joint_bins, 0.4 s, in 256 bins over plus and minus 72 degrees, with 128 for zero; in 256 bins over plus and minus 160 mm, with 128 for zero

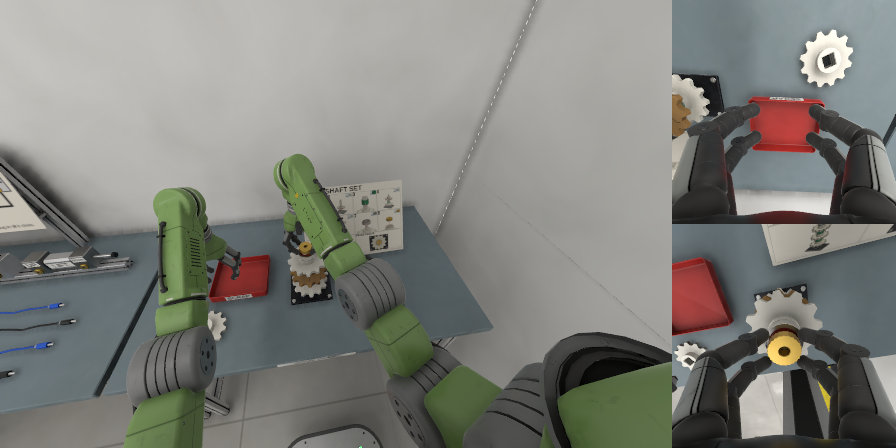R joints -22 30 67 17 117 151 -121, 583 4 236, 0 -1 -100, -17 -99 1, 31, tips 19 -23 145, 18 24 146, -18 23 146, -18 -23 146. L joints 7 6 79 33 109 162 11, 554 256 199, 0 -1 -100, -1 100 -1, 54, tips 19 35 146, 18 -35 147, -18 -35 147, -18 35 146. Torso joints 764. Base. Camera 117 -13 756, 72 -12 -68, -17 -99 0

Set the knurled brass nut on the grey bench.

129 128 125 133 126 132 209 76 128 128 128 128 127 128 128 128 128 128 128 128 128 128 128 128 128 128 128 109 128 128 128 128 128 128 128 128 128 128 128 128 129 128 128 128
